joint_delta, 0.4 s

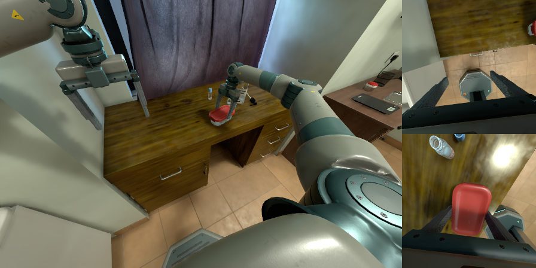R joints 80 51 -82 63 -84 87 -91, 690 -464 820, -3 21 -98, -98 -21 -1, 97. L joints 105 21 -77 104 -72 104 -93, 520 40 1084, 0 0 -100, 0 -100 0, 128. Torso joints 625. Camera 126 -36 1351, 62 -30 -72, -44 -90 0

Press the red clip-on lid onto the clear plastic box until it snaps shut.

R490492499485499492491490 L499498499495499501497500
